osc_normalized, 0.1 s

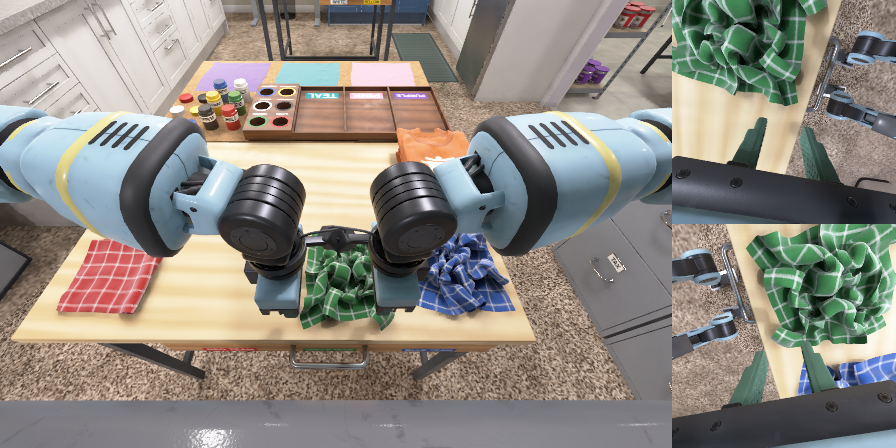R 371 -73 862, 0 0 -100, 100 0 0, 40. L 368 70 860, 0 0 -100, -100 -1 0, 40. Base. Head 0 53. Camera 198 0 1273, 61 0 -80, 0 -100 0

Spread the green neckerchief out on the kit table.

[0.000, 0.000, 0.000, 0.000, 0.000, 0.000, 0.26, 0.000, 0.000, 0.000, 0.000, 0.000, 0.000, 0.26, -0.004, -0.027, 0.001, 0.000, 0.000]
